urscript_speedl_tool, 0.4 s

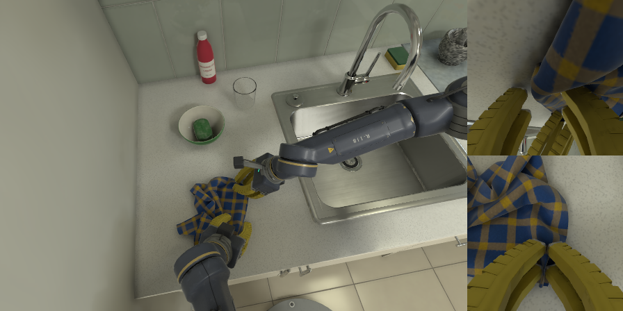R -9 704 310, -56 82 10, 18 0 98, 2. L -22 701 191, 24 79 57, -92 0 39, 37. Camera 719, -3 86 51, 100 4 0

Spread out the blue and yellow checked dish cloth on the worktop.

speedl(in_tool([0.000, 0.000, 0.000, 0.00, 0.00, 0.00]), a=5) # right
rq_move(243) # right
speedl(in_tool([0.000, -0.001, 0.000, 0.00, 0.01, 0.00]), a=5) # left
rq_move(254) # left
